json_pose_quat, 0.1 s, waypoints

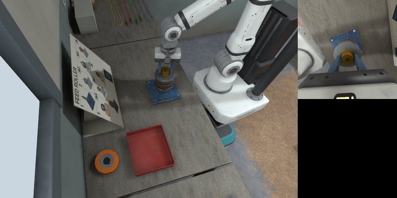R 382 -68 162, 0 0 -100, 91 -42 0, 44. Base. Camera 709 458 806, -24 -52 -82, -91 40 1
{"arm": {"position": [0.382, -0.068, 0.162], "rotation": [0.002, 0.843, 0.538, 0.000], "gripper": 0.044}, "base": [0.000, 0.000, 0.000]}

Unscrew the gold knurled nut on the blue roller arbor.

{"arm": {"position": [0.382, -0.067, 0.162], "rotation": [0.002, 0.994, 0.113, -0.001]}}
